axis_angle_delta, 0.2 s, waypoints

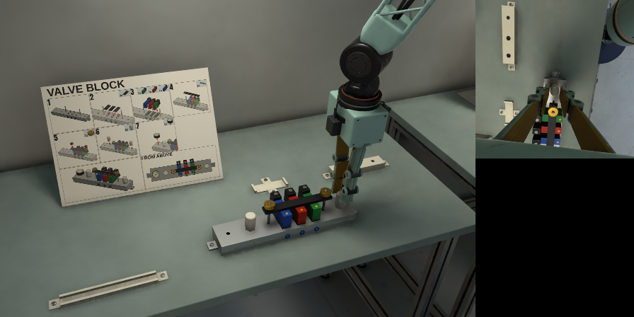R 371 -431 85, 0 0 -100, 6 100 0, 29. Camera 928 338 823, -28 -76 -58, -94 34 1

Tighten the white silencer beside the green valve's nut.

position: 0.0 0.0 0.0; rotation: 0.00 0.00 1.00 20.0
